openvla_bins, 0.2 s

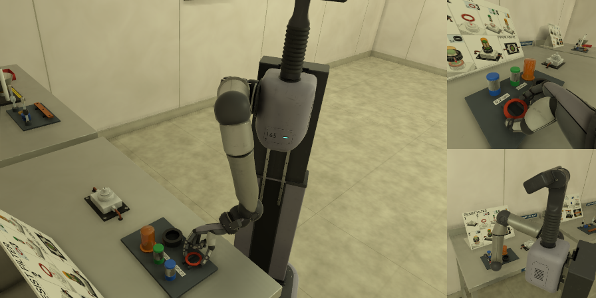R -78 296 956, -35 92 -17, -90 -28 34, 27, tips 13 14 105, 13 68 105, 5 37 56, -8 35 50. Base. Camera 776, 7 -85 -52

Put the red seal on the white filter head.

128 124 125 128 128 128 37 128 128 128 128 128 128 128 128 128 128 128 128 128 128 128
